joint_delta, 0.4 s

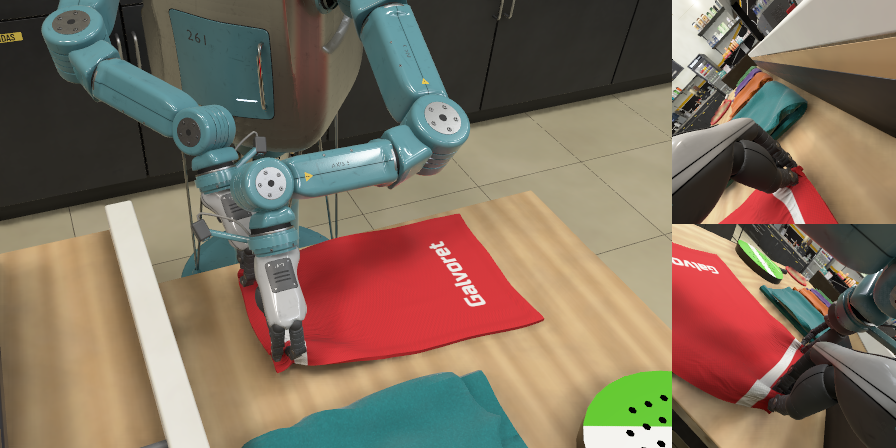R joints 87 -17 -93 61 -124 52 -143, 502 233 818, 1 1 -100, 63 77 2, 2, tips 15 34 126, 20 50 126, 4 51 126. L joints 67 44 -59 92 27 -91 82, 615 338 818, 2 2 -100, -71 -70 -3, 0, tips 14 -37 125, 22 -51 126, 3 -50 126. Torso joints 220. Camera 1163 610 1561, -71 -26 -65, -38 93 4

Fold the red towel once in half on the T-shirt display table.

R519519512526516516496498t506543477i497472485m501486492 L521486506490506481486500t507459478i496527486m502513492
